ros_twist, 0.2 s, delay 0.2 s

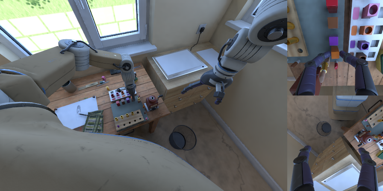R 390 -124 298, 0 0 -100, 0 100 0, 126, tips 0 -74 146, 0 74 147. L 400 247 51, 0 0 -100, 72 69 0, 20, tips 0 19 146, 0 -18 147. Base. Camera 84 27 667, 50 20 -84, 37 -93 0

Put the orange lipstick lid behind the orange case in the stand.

right_twist: {linear: {x: 0.000, y: 0.000, z: 0.000}, angular: {x: 0.00, y: 0.00, z: 0.00}}
right_gripper: {position: 0.126}
right_thumb: {thumb_x: 0.000, thumb_y: 0.000, thumb_z: 0.000}
right_index: {index_x: 0.000, index_y: 0.000, index_z: 0.000}
left_twist: {linear: {x: 0.000, y: 0.000, z: 0.000}, angular: {x: 0.00, y: 0.00, z: 0.00}}
left_gripper: {position: 0.002}
left_thumb: {thumb_x: 0.000, thumb_y: -0.023, thumb_z: -0.013}
left_index: {index_x: 0.000, index_y: 0.045, index_z: -0.019}
cmd_vel: {linear: {x: 0.000, y: 0.000}, angular: {z: 0.00}}
